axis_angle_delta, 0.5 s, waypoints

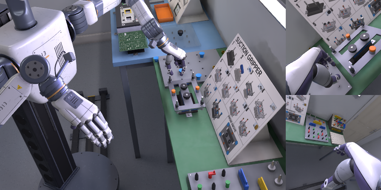R 477 -262 1129, 0 0 -100, 100 0 0, 96, tips 15 -12 123, 21 106 124, 4 106 125, -13 107 122, -28 104 102. L 470 342 901, 3 -15 -99, -96 -29 1, 16, tips 15 -25 124, 15 -68 126, 7 -44 74, -10 -40 66, -21 -39 59. Base. Camera 934 -709 1754, -40 65 -64, 89 45 -10

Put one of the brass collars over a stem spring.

right position: 0.1 0.0 -0.1; rotation: 0.59 0.79 0.17 0.1; index: 0.0 0.0 0.0; middle: 0.0 0.0 0.0; ring: 0.0 0.0 0.0
left position: 4.2 2.7 -2.7; rotation: 0.72 0.20 0.67 12.0; gripper: 1.6; thumb: 0.0 0.0 0.0; index: 0.0 0.0 0.0; middle: 0.0 0.0 0.0; little: 0.1 0.0 0.0
base: 0.0 0.0 0.0
